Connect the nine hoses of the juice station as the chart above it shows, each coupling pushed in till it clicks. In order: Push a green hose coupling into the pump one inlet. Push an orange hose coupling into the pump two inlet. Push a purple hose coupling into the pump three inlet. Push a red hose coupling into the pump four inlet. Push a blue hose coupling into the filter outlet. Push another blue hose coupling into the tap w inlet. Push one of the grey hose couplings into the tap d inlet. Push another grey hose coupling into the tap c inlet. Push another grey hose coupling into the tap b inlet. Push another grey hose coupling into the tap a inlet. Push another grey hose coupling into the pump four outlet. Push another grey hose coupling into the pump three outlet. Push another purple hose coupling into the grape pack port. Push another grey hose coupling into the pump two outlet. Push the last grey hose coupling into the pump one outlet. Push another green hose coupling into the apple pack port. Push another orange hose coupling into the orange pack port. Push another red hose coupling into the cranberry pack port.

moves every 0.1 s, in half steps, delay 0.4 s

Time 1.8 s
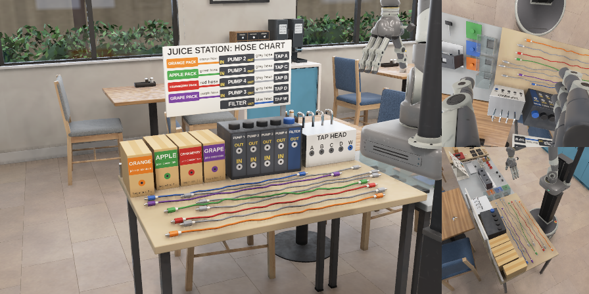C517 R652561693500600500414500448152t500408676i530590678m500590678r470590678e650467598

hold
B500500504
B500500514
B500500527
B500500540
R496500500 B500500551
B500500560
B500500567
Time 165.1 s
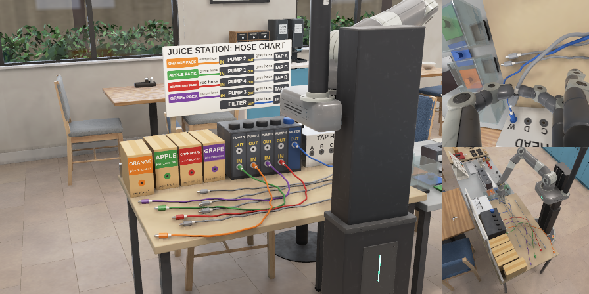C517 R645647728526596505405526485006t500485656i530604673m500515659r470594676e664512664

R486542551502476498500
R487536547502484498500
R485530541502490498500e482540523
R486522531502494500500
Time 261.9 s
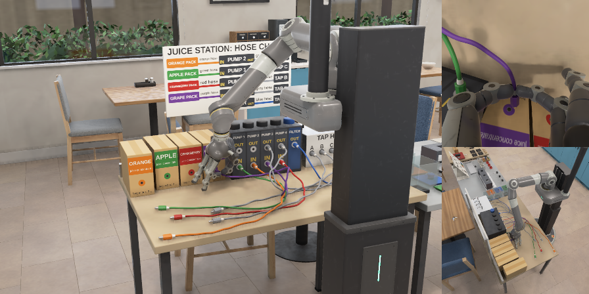C517 R497668700496597524417510445002t500485656i530594676m500510659r470603674e570533696

R495498510488516493500
R497502508494508498500
R497504508
R497504508
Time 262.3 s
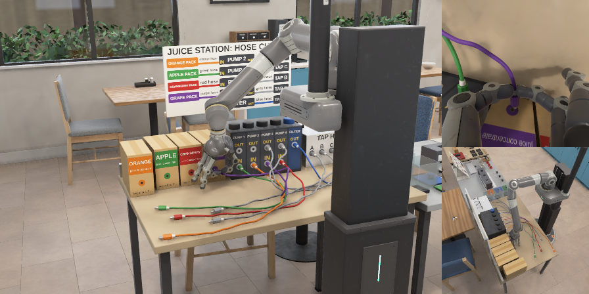C517 R497667702505599514410510457002t500485656i530594676m500510659r470603674e568534696

R495502508502498500500
R493498512504496500500
R491494511506492502500
R489492513508490505500
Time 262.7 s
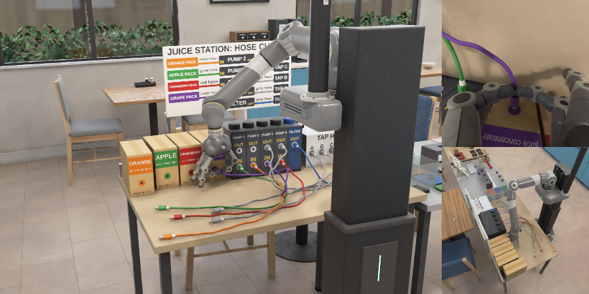C517 R497668703506599511409510459002t500485656i530594676m500510658r470603674e568536696

R487492513508490505500
R487494515506492504500
R487494515504494502500
hold
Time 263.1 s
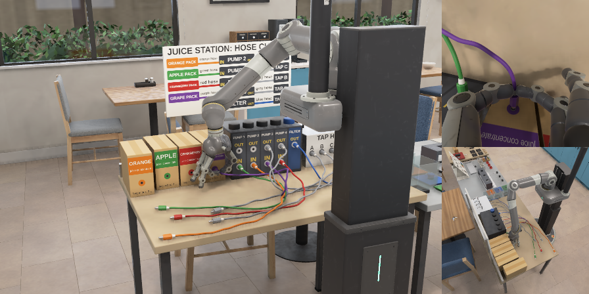C517 R496667703504599515411511456002t500485657i530594676m500510658r470603674e567535695

hold
hold
R491496511
R496496506
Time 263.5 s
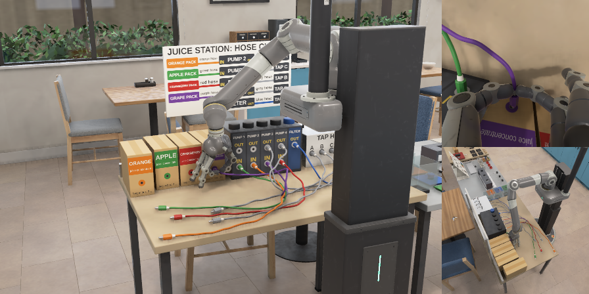C517 R496667703503599517412510453002t500485657i530594676m500510658r470603674e567534695

R498496496
R501496486e504498500
R505498482
R507500486
Rt500513493i500498501m500479488r500504497
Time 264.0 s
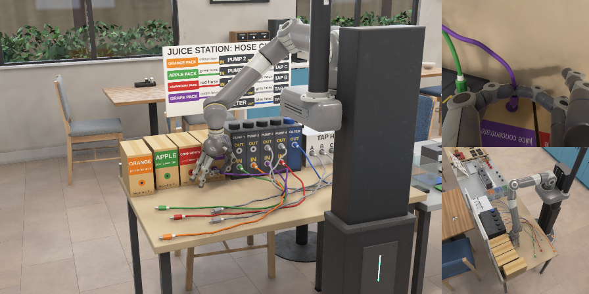C517 R495667702502598517412510453002t500485657i530594676m500510658r470603674e567533695

Rt500510495i500495502m500484491r500502498
Rt500507497i500496502m500488494r500503498
Ri500499500r500505497
Ri500502499r500507496
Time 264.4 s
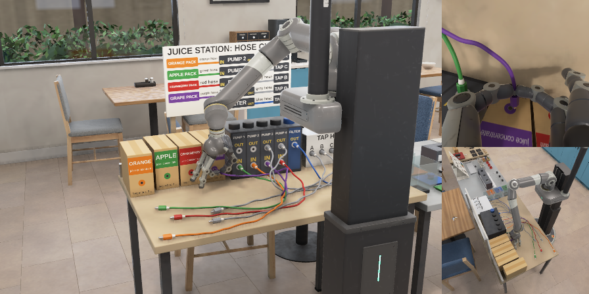C517 R496667700502598518413510453002t500485657i530594676m500510658r470603674e568533696

hold
R502498502500508500500t500509495i500503499m500486492r500505497
R504498504502516500500
R502500506502514500500m500485492
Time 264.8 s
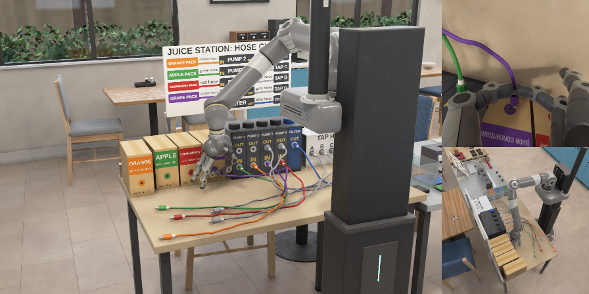C517 R496667700502598518413510452002t500485658i530591677m500511659r470603674e568533695

R500502506502510500500t500510495
R497502508m500484491
R497502510t500511494
R495502510m500483490
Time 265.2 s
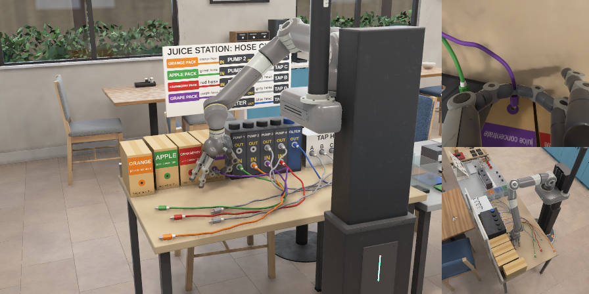C517 R497667700503598518409511460002t500485658i530594677m500511659r470607671e568533695

R493502508500498502500
R492500505498494500500t500512493m500482489
R492498503498490500500t500513493m500480488
R490498503500490500500t500514492m500479487
